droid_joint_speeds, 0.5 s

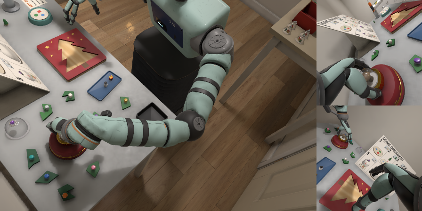R joints 132 72 -66 132 -129 117 -129, 459 -111 198, 0 0 -100, 100 0 0, 81, tips 13 -10 103, 18 89 104, 3 90 105. L joints 91 51 -42 68 120 -91 -6, 694 155 57, 0 0 -100, -41 91 0, 51, tips 13 -7 104, 18 -71 105, 4 -71 105. Torso joints 78. Base. Camera 754 443 725, -45 -26 -85, -74 64 20

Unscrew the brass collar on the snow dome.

[0.00, 0.00, 0.00, 0.00, 0.00, 0.00, 0.00, 0.00, 0.000, 0.000, 0.000, 0.000, 0.000, 0.000, 0.000, 0.000, 0.000, 0.04, 0.21, -0.29, 0.57, -0.80, 0.31, 1.57, 0.56, 0.001, -0.008, -0.002, 0.000, 0.006, 0.000, 0.000, 0.002, 0.001, 0.000, 0.000, 0.000, 0.000]
